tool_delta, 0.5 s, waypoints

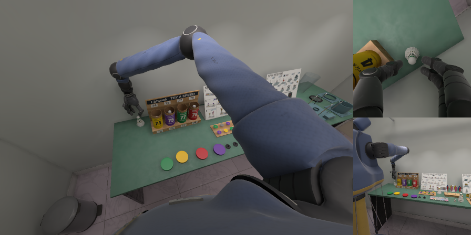R -318 672 638, 0 100 -1, -92 0 38, 45, tips 0 -34 177, 15 33 178, -15 33 179. Base. Camera 813, 0 75 66, 100 0 0

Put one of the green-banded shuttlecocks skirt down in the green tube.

R496496551500499500499t500500500i500500500m500500500
